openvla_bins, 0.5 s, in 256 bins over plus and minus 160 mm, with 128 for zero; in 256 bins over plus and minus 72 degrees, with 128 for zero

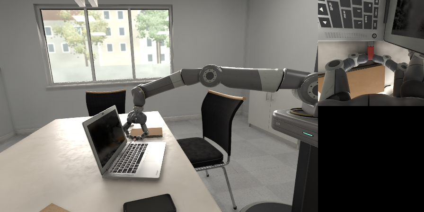R -146 197 1013, -14 98 15, -98 -16 10, 10, tips 0 -19 158, 30 106 171, 0 14 160, -30 106 170. Camera 1120, -5 -98 -20

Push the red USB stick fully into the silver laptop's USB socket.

128 129 125 128 128 128 0 128 128 128 128 128 128 128 128 128 128 128 128
